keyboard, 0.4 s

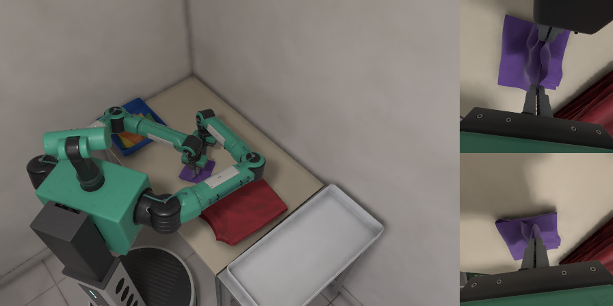R -132 1468 1131, -9 94 -32, 95 -1 -30, 2. L -161 1468 1037, 2 100 7, 95 0 -31, 4. Base. Camera 1543, 0 79 61, 100 0 0

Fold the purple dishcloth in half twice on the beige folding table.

R> d13 f14 s5 x1 L> d12 f13 s3 e1 z3
